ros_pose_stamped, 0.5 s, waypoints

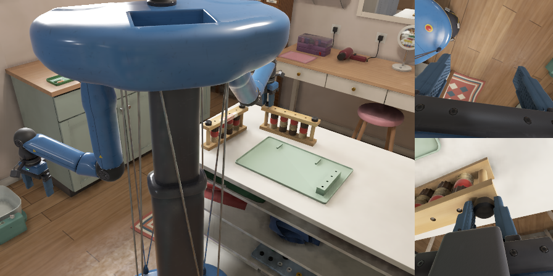R 558 -596 950, 6 -12 -99, 88 48 -1, 31. L 220 472 864, 0 0 -100, 64 77 0, 94. Base. Camera -1007 152 1768, 82 -23 -52, -26 -97 2
right_pose: {position: {x: 0.5577, y: -0.5961, z: 0.9504}, orientation: {x: 0.510, y: 0.857, z: -0.037, w: 0.056}}
right_gripper: {position: 0.0306}
left_pose: {position: {x: 0.2195, y: 0.4717, z: 0.8638}, orientation: {x: 0.343, y: 0.939, z: 0.000, w: 0.001}}
left_gripper: {position: 0.0940}
base: {forward: 0.0000, left: 0.0000, turn_left: 0.000}

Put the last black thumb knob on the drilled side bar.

right_pose: {position: {x: 0.5579, y: -0.5960, z: 0.9474}, orientation: {x: 0.510, y: 0.858, z: -0.034, w: 0.056}}
right_gripper: {position: 0.0000}
left_pose: {position: {x: 0.2195, y: 0.4718, z: 0.8638}, orientation: {x: 0.343, y: 0.939, z: 0.000, w: 0.001}}
base: {forward: 0.0000, left: 0.0001, turn_left: 0.000}
